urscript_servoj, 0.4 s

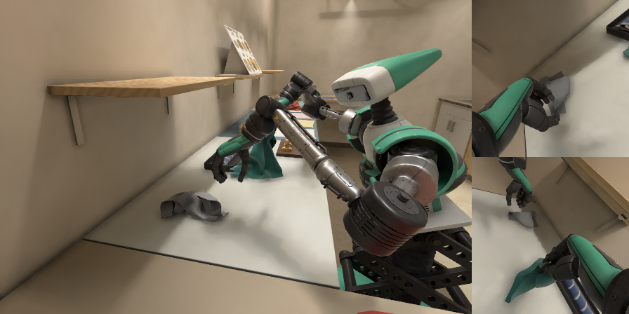R joints 122 42 -67 120 80 -79 45, 502 -11 178, 13 9 -99, 80 57 16, 0, tips 15 37 125, 23 50 126, 3 52 126, -13 47 122, -27 49 110. L joints 104 70 -57 117 73 -88 44, 561 267 114, 0 0 -100, -100 0 0, 32, tips 15 -23 124, 21 -70 125, 4 -70 125, -13 -70 121, -28 -73 109. Torso joints 80. Base. Camera 377 911 406, 25 -91 -33, -97 -26 0
servoj([2.1298, 0.7396, -1.1623, 2.0995, 1.3893, -1.3775, 0.7914]) # right
rq_move(255) # right
set_thumb([0.015, 0.037, 0.125]) # right
set_index([0.023, 0.050, 0.126]) # right
set_middle([0.003, 0.052, 0.126]) # right
set_ring([-0.013, 0.047, 0.122]) # right
set_little([-0.027, 0.049, 0.110]) # right
servoj([1.8173, 1.2182, -0.9891, 2.0467, 1.2792, -1.5380, 0.7608]) # left
rq_move(171) # left
set_thumb([0.015, -0.023, 0.124]) # left
set_index([0.021, -0.070, 0.125]) # left
set_middle([0.004, -0.070, 0.125]) # left
set_ring([-0.013, -0.070, 0.121]) # left
set_little([-0.028, -0.073, 0.109]) # left
set_torso([0.080])
set_base([0.000, 0.000, 0.0000])

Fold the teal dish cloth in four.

servoj([2.1749, 0.7320, -1.1469, 2.1152, 1.3867, -1.4478, 0.8920]) # right
set_thumb([0.017, 0.061, 0.116]) # right
set_index([0.020, 0.038, 0.121]) # right
set_middle([0.005, 0.045, 0.122]) # right
set_ring([-0.013, 0.047, 0.121]) # right
rq_move(170) # left
set_middle([0.004, -0.071, 0.125]) # left
set_little([-0.028, -0.072, 0.109]) # left
set_base([0.000, 0.000, 0.0001])
